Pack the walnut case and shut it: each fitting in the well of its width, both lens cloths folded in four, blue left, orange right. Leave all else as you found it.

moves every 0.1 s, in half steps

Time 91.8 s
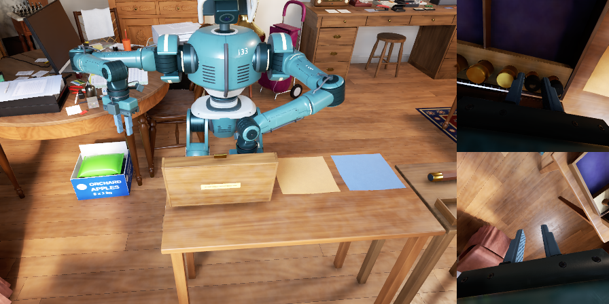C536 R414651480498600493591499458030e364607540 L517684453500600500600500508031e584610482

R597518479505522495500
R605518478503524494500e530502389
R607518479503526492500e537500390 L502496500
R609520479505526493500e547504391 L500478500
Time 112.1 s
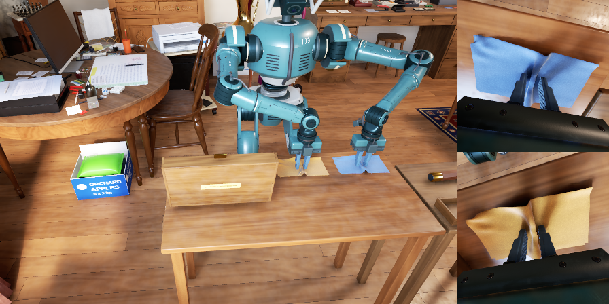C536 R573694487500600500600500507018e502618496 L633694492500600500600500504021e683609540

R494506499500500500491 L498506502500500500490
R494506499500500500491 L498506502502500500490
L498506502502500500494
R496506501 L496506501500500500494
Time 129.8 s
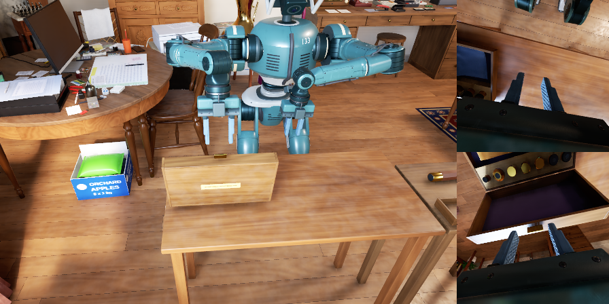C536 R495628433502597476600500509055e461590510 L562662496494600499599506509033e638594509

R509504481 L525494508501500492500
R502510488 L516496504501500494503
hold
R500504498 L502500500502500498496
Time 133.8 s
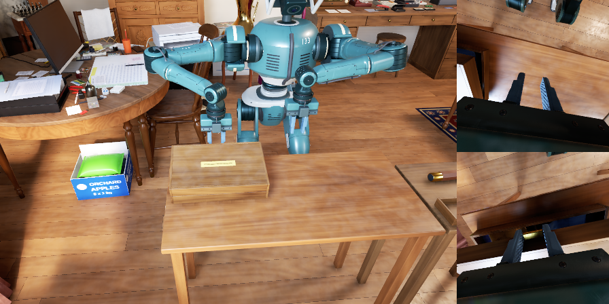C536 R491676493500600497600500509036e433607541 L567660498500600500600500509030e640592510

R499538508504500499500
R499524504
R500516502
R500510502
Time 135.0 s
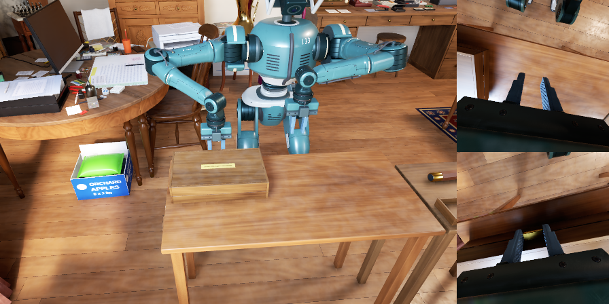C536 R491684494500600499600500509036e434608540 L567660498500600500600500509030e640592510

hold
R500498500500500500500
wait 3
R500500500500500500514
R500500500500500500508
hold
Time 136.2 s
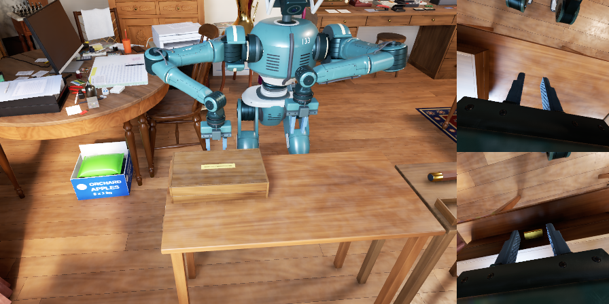C536 R491683495500600500600500509049e433608540 L567660498500600500600500509030e640592510

R483434520
R470412514500500500503
R463406507
R465416505
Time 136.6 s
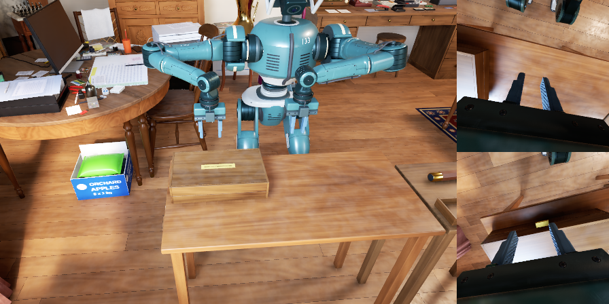C536 R484664498501600500600499509058e430606549 L567660498500600500600500509030e640592510

R473436504
R482456501
R488472500
R492482501502500502505
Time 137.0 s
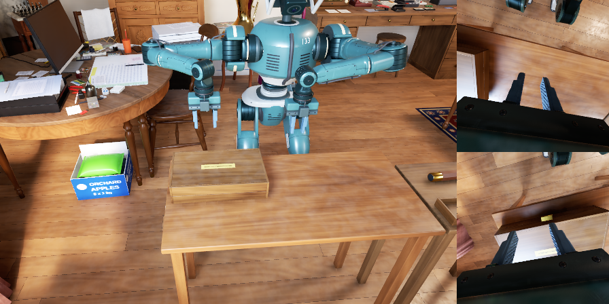C536 R481655499500600500600500509058e429605553 L567660498500600500600500509030e640592510

hold
R500498500500500500500
R500500498500500500497
hold
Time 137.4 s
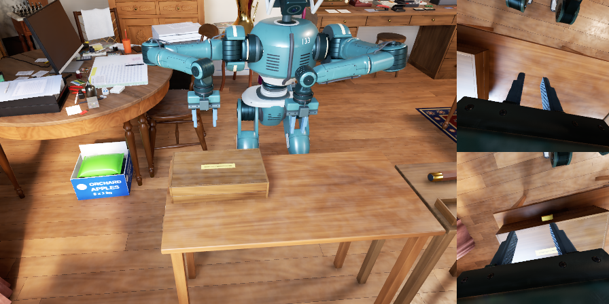C536 R480654499500600500600500509060e429604553 L567660498500600500600500509030e640592510

R500500500500500500500
hold
hold
hold
hold
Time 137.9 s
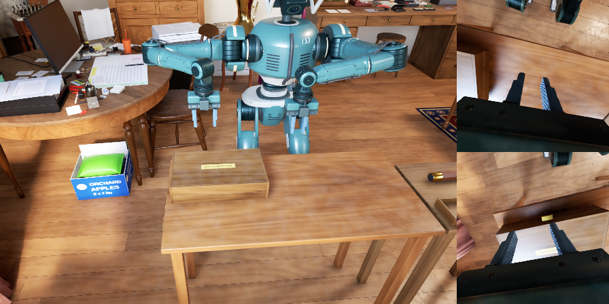C536 R480654499500600500600500509060e429604553 L567660498500600500600500509030e640592510

hold
hold
hold
hold
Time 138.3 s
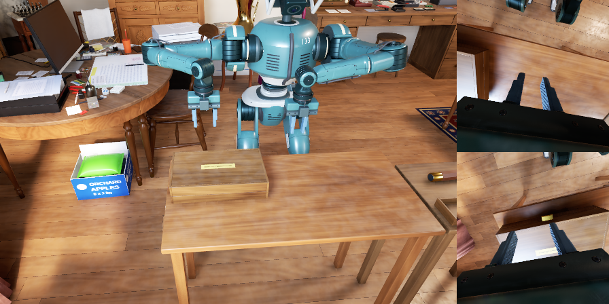C536 R480654499500600500600500509060e429604553 L567660498500600500600500509030e640592510

done
